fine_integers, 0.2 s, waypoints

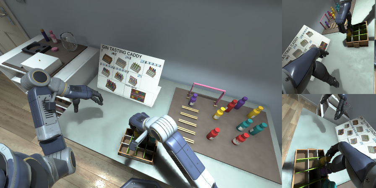R 366 61 113, 2 3 -100, 69 72 3, 15, tips 14 32 124, 23 62 125, 6 62 125, -10 42 56, -22 42 51. L 428 300 183, 0 0 -100, -50 87 0, 96, tips 15 12 123, 21 -106 124, 4 -106 125, -13 -107 122, -28 -104 102. Base. Camera 109 10 711, 63 8 -78, 12 -99 0
36613,6052,11300,11658,29135,527,1533,1450,3196,12423,2341,6240,12525,624,6219,12498,-982,4246,5574,-2179,4188,5062,42752,29999,18284,8096,-30332,-1,9600,1502,1200,12308,2110,-10568,12423,401,-10621,12530,-1255,-10690,12155,-2815,-10437,10222,0,0,0

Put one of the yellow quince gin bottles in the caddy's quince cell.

36619,6016,11052,11656,29131,526,78,1589,4378,12057,2274,5706,12345,558,5730,12281,-993,4266,5560,-2102,4109,5128,42739,29997,18292,8101,-30340,-8,9600,1501,1199,12308,2112,-10567,12423,401,-10621,12529,-1257,-10690,12155,-2817,-10437,10222,-6,11,1
